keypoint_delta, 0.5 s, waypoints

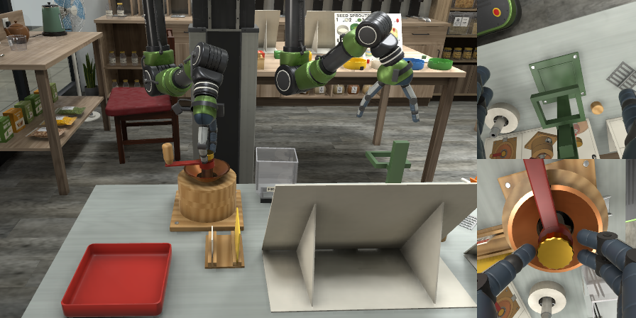R -76 436 959, 0 100 1, 10 -1 99, 42, tips 0 -30 146, 12 29 146, -12 29 147. L 422 366 1081, 0 100 0, 95 0 -30, 126, tips 0 75 145, 12 -74 147, -12 -74 147. Base. Camera 1356, 1 43 90, 100 -1 0

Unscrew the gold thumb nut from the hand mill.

R502500500458499527539500470t500499500i500500500m500500500 L500500500 B500500500
